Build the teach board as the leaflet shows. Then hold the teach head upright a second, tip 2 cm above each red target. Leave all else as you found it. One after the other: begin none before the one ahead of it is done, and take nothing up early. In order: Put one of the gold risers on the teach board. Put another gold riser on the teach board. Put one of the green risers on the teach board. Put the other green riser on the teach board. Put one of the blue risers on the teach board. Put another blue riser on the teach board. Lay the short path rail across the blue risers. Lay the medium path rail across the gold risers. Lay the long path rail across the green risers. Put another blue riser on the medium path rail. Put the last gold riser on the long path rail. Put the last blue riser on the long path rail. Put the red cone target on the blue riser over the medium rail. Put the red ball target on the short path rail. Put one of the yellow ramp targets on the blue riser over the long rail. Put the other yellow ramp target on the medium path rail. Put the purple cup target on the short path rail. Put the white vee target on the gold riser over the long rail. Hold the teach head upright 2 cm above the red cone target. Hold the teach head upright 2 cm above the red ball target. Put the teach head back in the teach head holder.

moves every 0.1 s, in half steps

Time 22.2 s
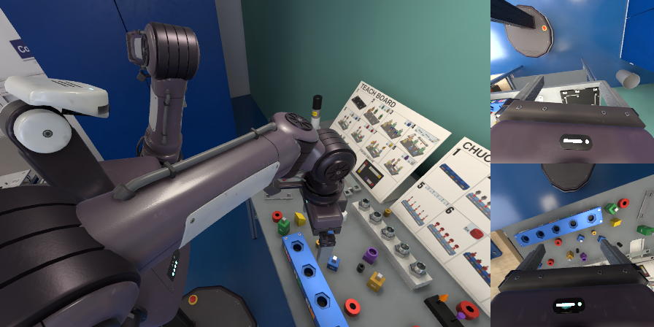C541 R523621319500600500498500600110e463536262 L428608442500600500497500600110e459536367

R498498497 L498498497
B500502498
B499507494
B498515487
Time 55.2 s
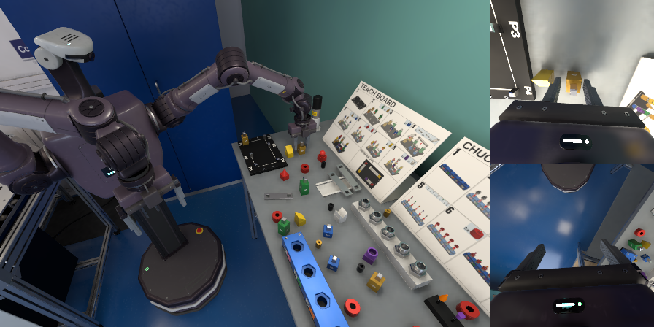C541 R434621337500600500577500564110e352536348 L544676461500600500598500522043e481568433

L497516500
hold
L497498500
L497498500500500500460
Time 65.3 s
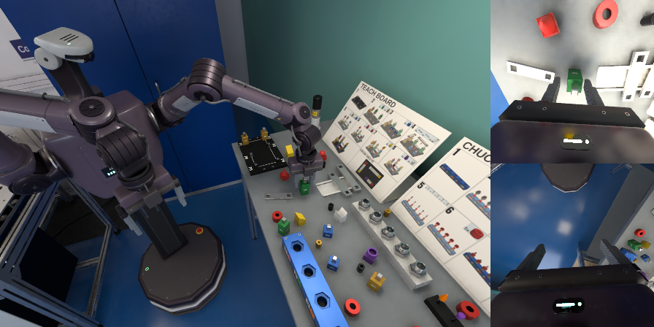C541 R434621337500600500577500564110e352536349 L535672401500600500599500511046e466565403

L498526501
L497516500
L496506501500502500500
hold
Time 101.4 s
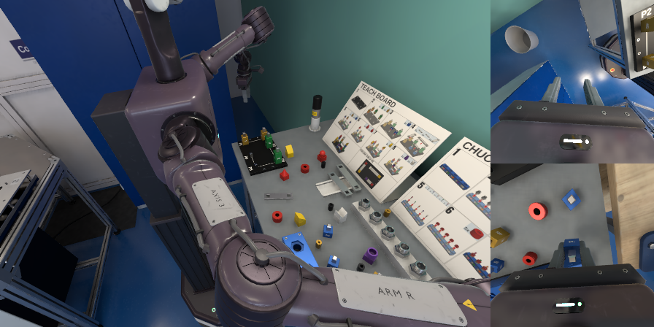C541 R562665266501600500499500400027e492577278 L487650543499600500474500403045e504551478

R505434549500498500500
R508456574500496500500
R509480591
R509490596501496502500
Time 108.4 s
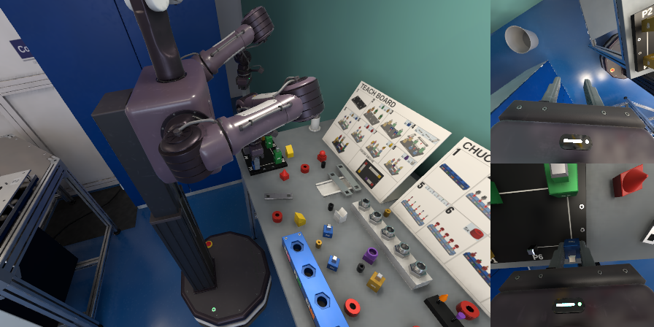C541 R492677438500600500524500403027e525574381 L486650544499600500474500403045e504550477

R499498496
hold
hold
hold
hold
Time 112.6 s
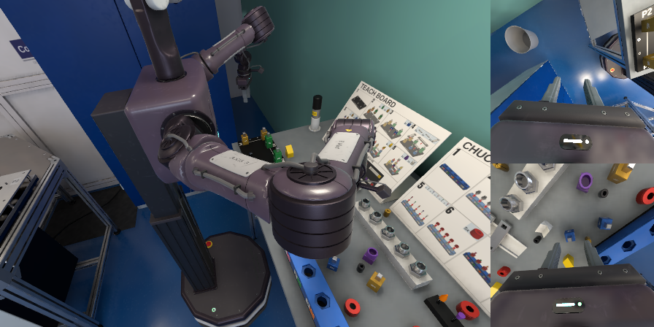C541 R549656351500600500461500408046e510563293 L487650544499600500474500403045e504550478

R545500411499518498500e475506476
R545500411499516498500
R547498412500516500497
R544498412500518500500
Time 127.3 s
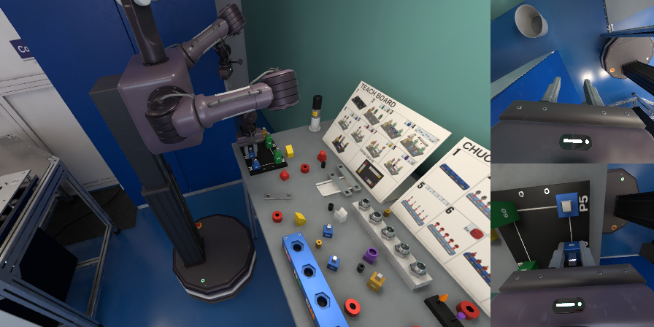C541 R488677456500600500403500477027e514573396 L460650583499600500477500403045e480550517

R499498496
hold
hold
hold
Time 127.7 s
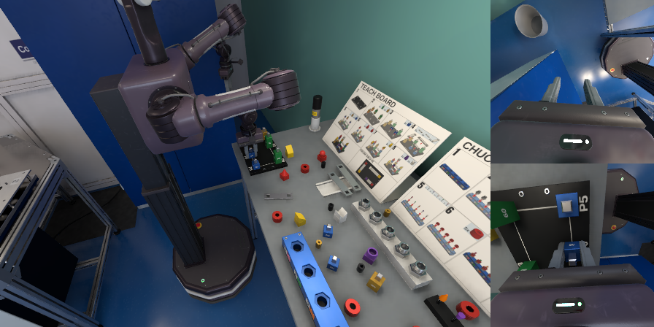C541 R488677456500600501403500476027e514573396 L461650583499600500477499403045e480551517

hold
R499500496499500498519
hold
hold
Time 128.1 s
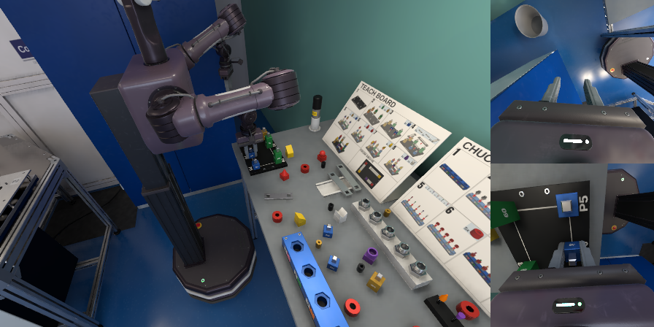C541 R488677456500600500403500476027e514573396 L461650583499600500477500403045e480550517

hold
hold
R499498498
R499498498
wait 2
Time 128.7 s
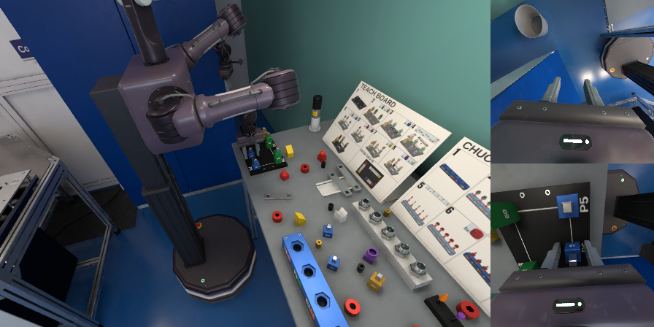C541 R488677456500600500403500476046e514573396 L461650583499600500477499403045e480551517

R498488497
R498476497
R499462498
R500450497
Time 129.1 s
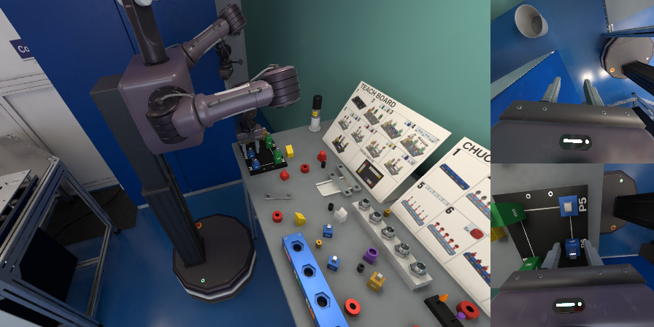C541 R488673456500600500403500476046e514571395 L461650583499600500477499403045e480551517

R503444490500496500500
R506450478500490500500
R511472464501480502500
R515494451500470500500e498482454
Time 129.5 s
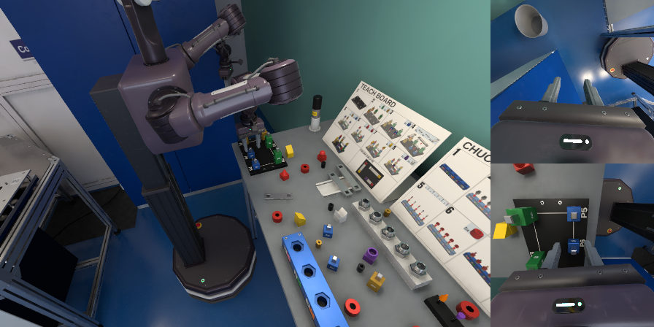C541 R490663451500600500406500466046e513565388 L460650583499600500477499403045e480551517

R518502444500466500500
R519502443500464500500
R522504443500464500500
R524506442500466500500
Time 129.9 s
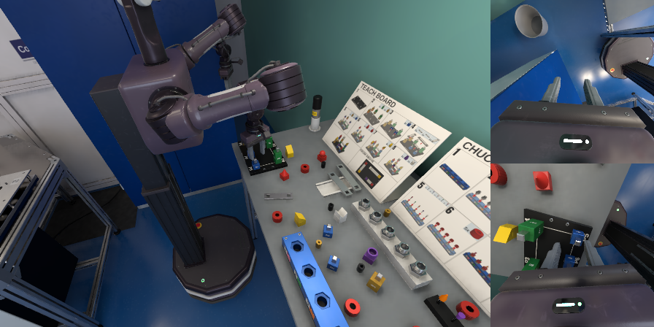C541 R494664440500600500417500444046e512562375 L461650583499600500477499403045e480551517

R523506440500466500500
R523506440500466500500e486490448
R521508442499466498500
R519508443499466498500
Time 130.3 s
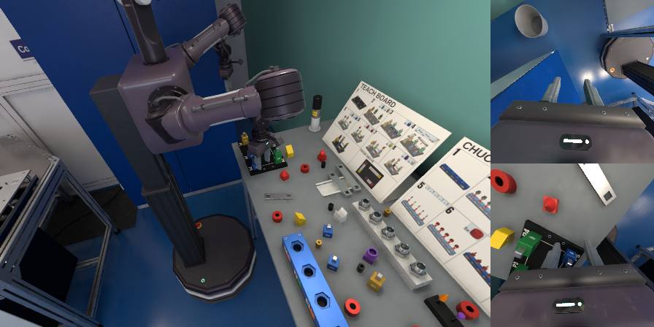C541 R500665427500600500435500424046e509560363 L461650583499600500477500403045e480550517

R519508443500466500500
R519508443500466500500
R519506443500464500500
R519506443500464500500e474522442
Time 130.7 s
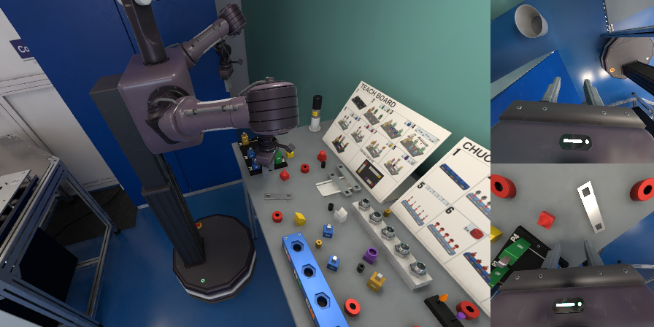C541 R505667413500600500460500408046e504561350 L461650583499600500477499403045e480550517

R518506444500468500500e473534440
R517506447500470500500e473532448
R520508453499470498500
R516510458499472498500
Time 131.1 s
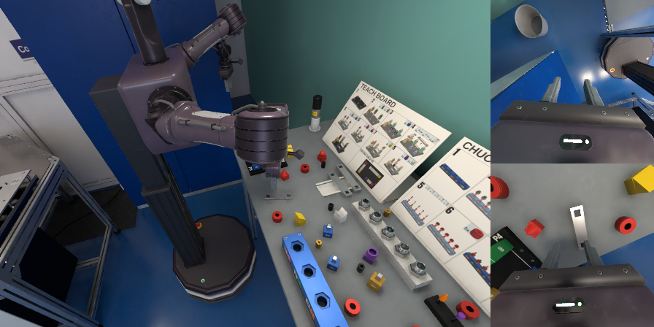C541 R509669402500600500483500402046e498567338 L461650582499600500477500403045e480550517

R512516466500478500500e484520475
R510526473500482500500e488532481
R506534481
R503536488500496500500e502528496
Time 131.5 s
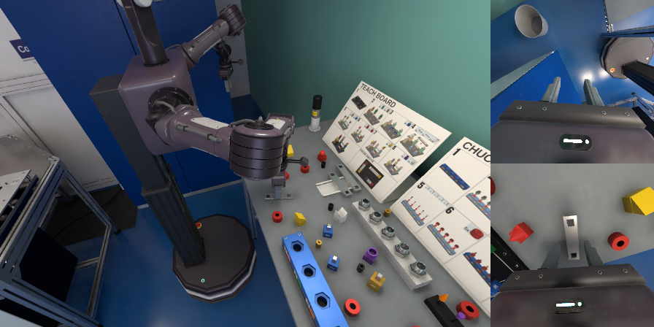C541 R511675397499600500493500400046e495572333 L461650582499600500477500403045e480551517

R501528494
R497518500e504518502
hold
hold
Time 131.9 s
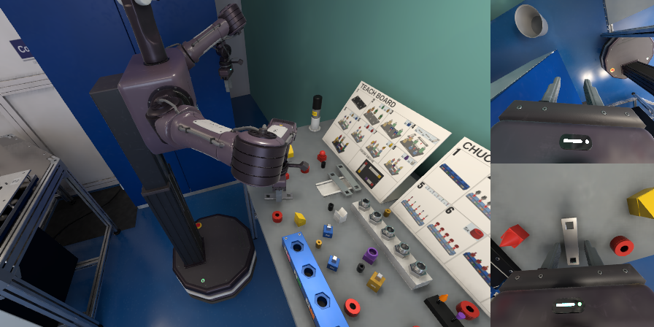C541 R511679397499600500494500400046e495576333 L461650583499600500477500403045e480550517

R499498498
R499500498
hold
R496506501
R492512503
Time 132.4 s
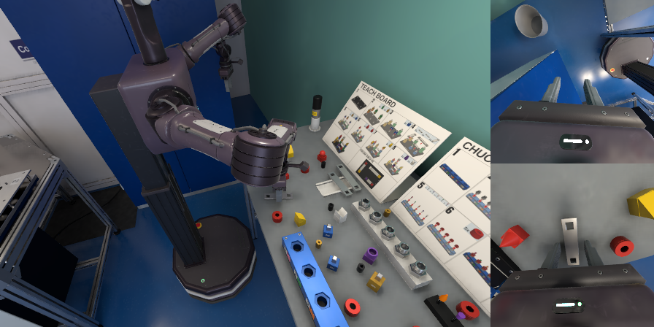C541 R512679397499600500494500400046e495576333 L461650583499600500477500403045e480550517

R494514502
R497512500
R497506500
R497502500
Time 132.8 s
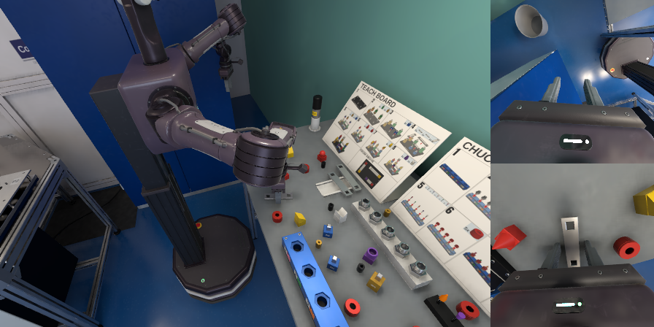C541 R511682397499600500494500400046e496578334 L461650583499600500477500403045e480550517

hold
R499500498499500498460
R499500498500500500460
R499500498500500500460
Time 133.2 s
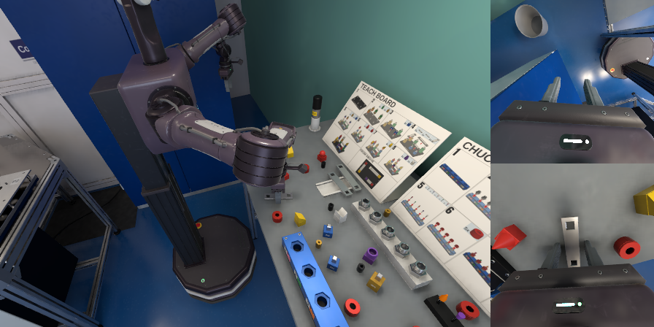C541 R511682397499600500494500400039e496578334 L461650583499600500477500403045e480550517

hold
R498500497500500500468
hold
hold
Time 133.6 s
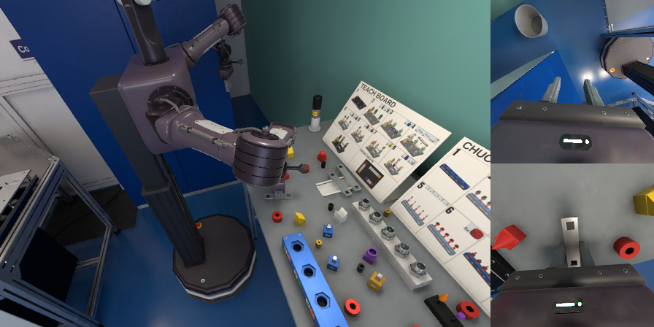C541 R511682397500600500494500400027e496578334 L461650583499600500477500403045e480550517

hold
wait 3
R497490500
R497480500
R498464501
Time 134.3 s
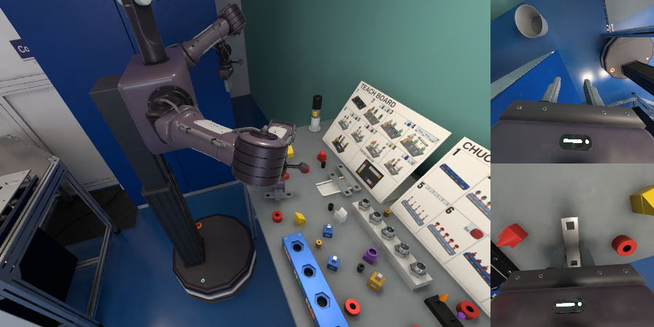C541 R511680397499600500494500400027e496577334 L461650583499600500477500403045e480550517

R497448500
R497438500
R494436502500502500500
R490444513500510500500
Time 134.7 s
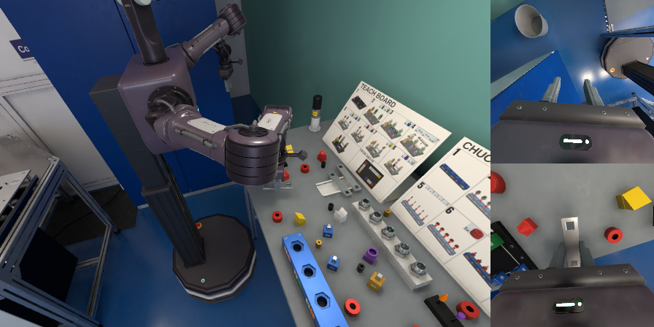C541 R510666398500600500492500400027e493573331 L461650582499600500477500403045e480550517

R486454525500520500500
R485472536500526500500e523480530
R482486543500530500500
R479494546500532500500e532482543
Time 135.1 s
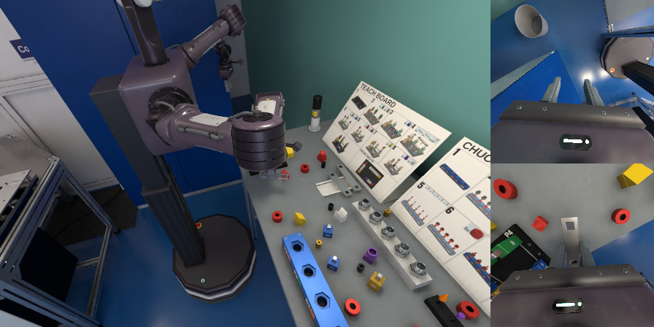C541 R507661405500600500475500403027e497569336 L461650583499600500477500403045e480551517

R479496546500532500500e532476549
R478496544500534500500
R476494545500534500500
R478494547503532500500
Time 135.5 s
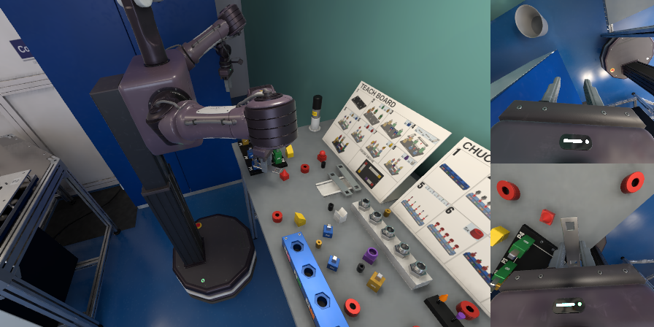C541 R502660417500600500448500414027e503566347 L461650583499600500477500403045e480551517

R479494546503532500500e525494549
R480494543500534500500e524482555
R481494544500534500500e519476558
R479496546500532500500
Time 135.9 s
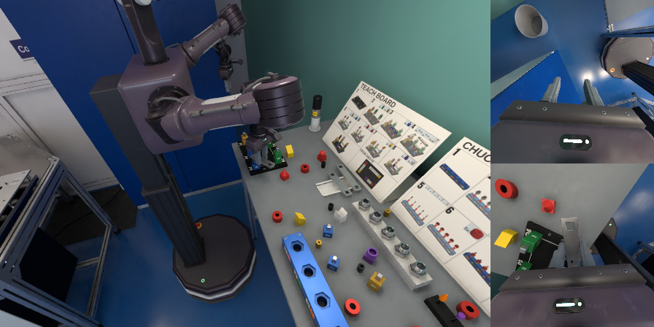C541 R499659426500600500430500428027e508562358 L461650583499600500477500403045e480550517

R478496544500532500500
R477496542501534502500
R478494544502534499500e511498552
R479494546502532499500e506486558
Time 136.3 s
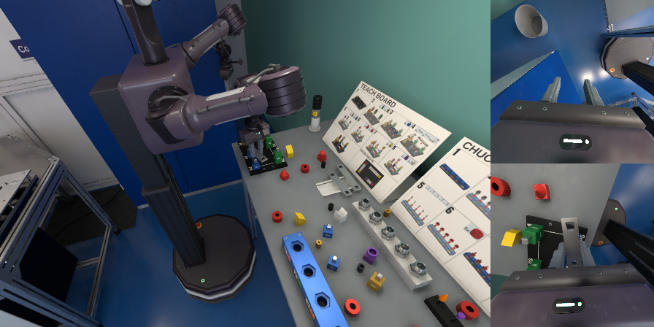C541 R494659436500600500414500448027e511562370 L461650583499600500477500403045e480550517

R478494544500532500500e503480558
R481498542500534500500
R483504538500532500500
R486516528501522502500
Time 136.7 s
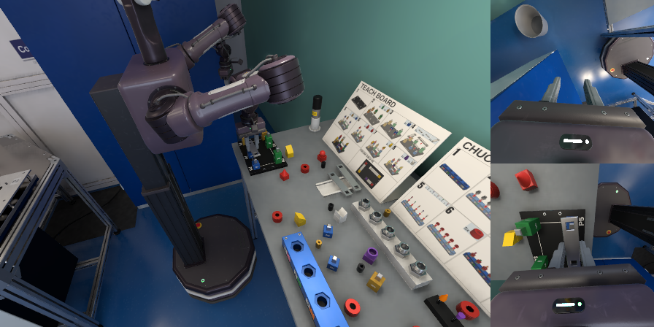C541 R490659446500600500404500471027e512561382 L460650583499600500477500403045e480550517

R492524519503512500500
R495524506e502512519
R497516500
R496508498500500500500
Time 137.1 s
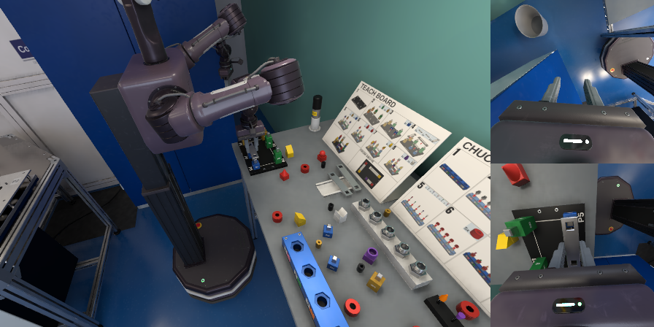C541 R489664449500600500403500476027e513564386 L461650583499600500477500403045e480550517

hold
hold
hold
R500500497
R499506496
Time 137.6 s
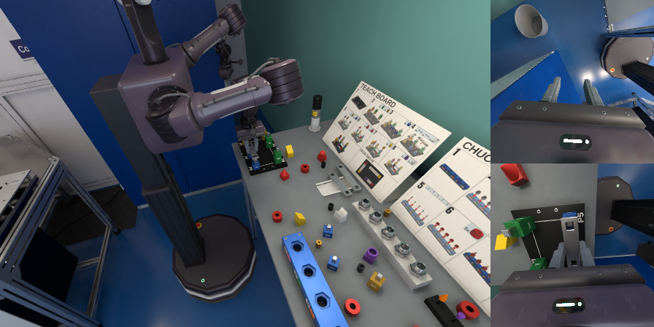C541 R489664449500600500403500476027e513564386 L461650583499600500477499403045e480550517

R499508496
R499508496
R499510496
R499510498
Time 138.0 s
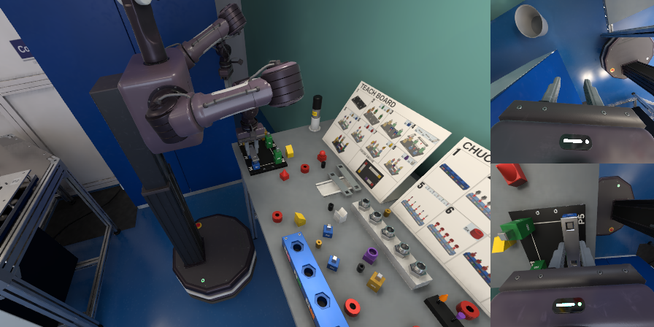C541 R489667448500600500403500476027e514565386 L461650583499600500477500403045e480550517

R499508498
R498506497
R498506497
R498508497
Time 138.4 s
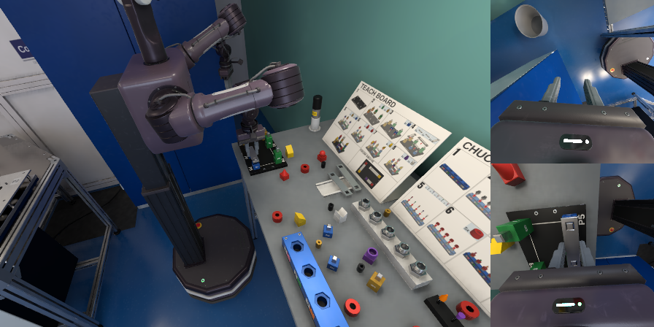C541 R489669449500600500403500476027e514567386 L461650583499600500477499403045e480550517

R498508497
R498508497
R498508497
R500508497
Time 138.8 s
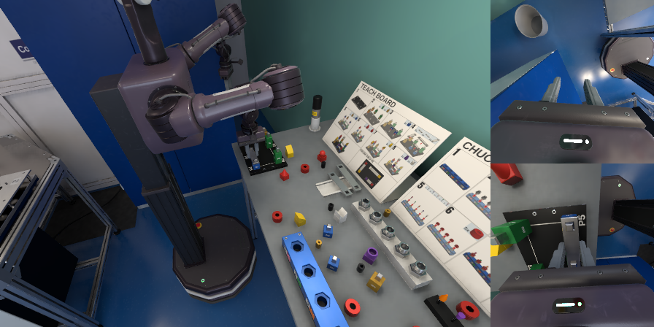C541 R489671448500600500403500476027e514568387 L461650583499600500477499403045e480550517

R500508497
R498508497
R498510497
R499498498
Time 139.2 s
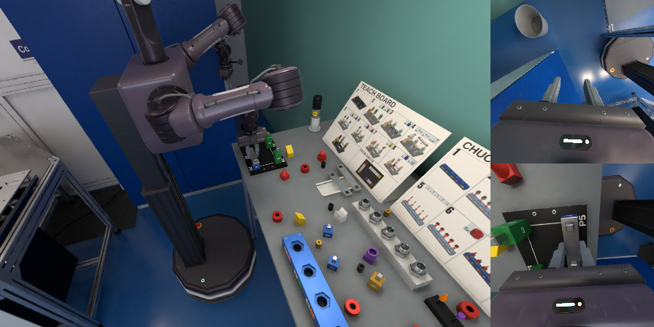C541 R489671449500600500403500476027e514568387 L460650583499600500477500403045e480550517

hold
hold
R498500497
hold
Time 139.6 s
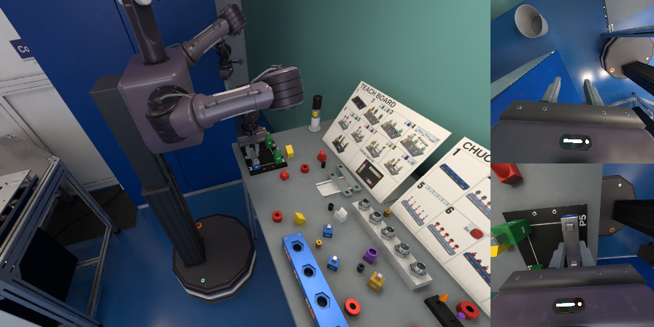C541 R490671449500600500403500476027e514569387 L461650583499600500477499403045e480550517

hold
R498500497500500500515
hold
hold
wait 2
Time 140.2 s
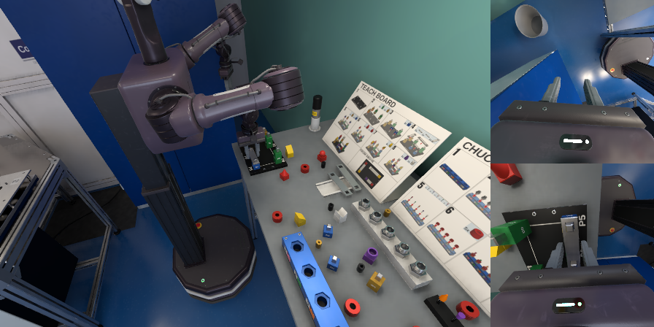C541 R489671448500600500403500476034e514569387 L461650583499600500477500403045e480550517

hold
R499498498
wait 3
R499490498
R499480498
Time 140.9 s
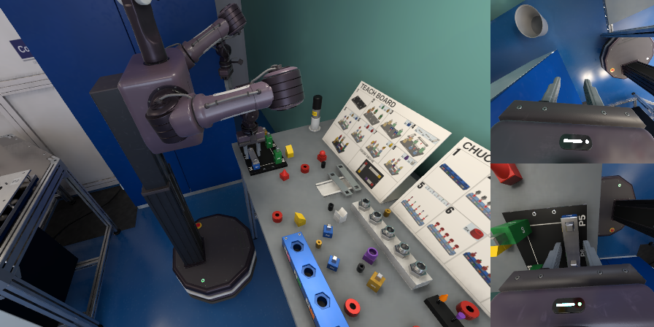C541 R489671449500600500403500476042e514568387 L461650583499600500477500403045e480550517

R499464498
R499448496
R507440492
R519444488
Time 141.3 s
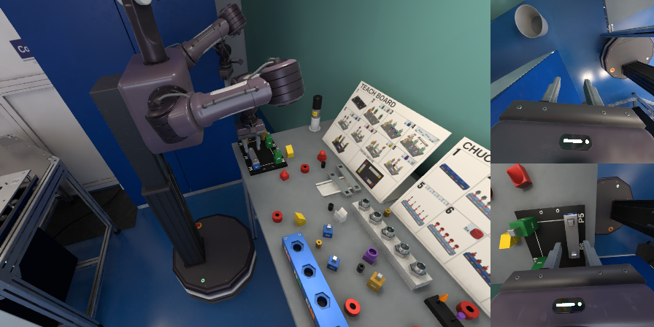C541 R490660448500600500403500476042e513563383 L461650583499600500477499403045e480550517

R545468474499500498500
R572494459e493490448
R583506450
R584510452
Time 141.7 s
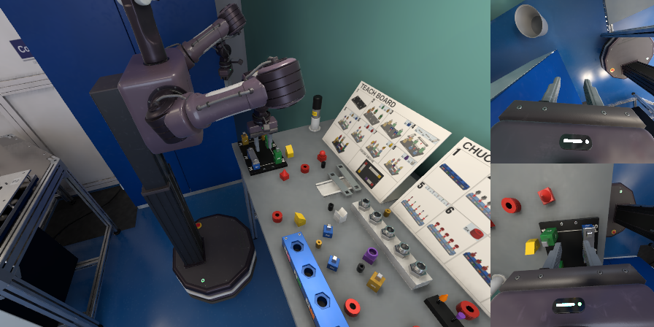C541 R504657441500600500403500476042e511560372 L461650583499600500477499403045e480550517

R581512454500498500500
R580514453500498500503
R582514453e494502472
R585512451
